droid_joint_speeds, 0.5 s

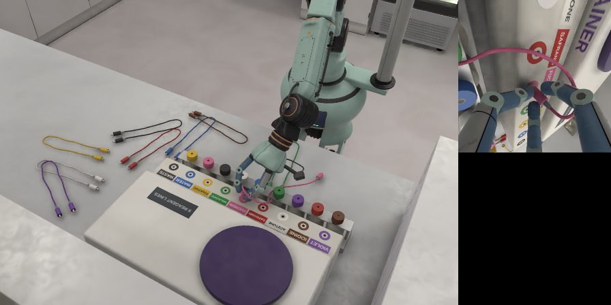R joints -12 33 89 -53 27 81, 677 59 136, 59 -23 -77, 69 -35 63, 16, tips 0 -10 146, 17 8 147, -17 9 147. Torso joints 298. Base. Camera 1360 392 1027, -62 -35 -70, -50 86 1

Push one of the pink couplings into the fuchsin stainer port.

[0.00, -0.02, -0.01, 0.05, 0.02, -0.06, 0.89, 0.000, 0.000, 0.000, 0.001, 0.001, -0.002, 0.002, 0.000, -0.002, 0.000, 0.000, 0.000, 0.000]
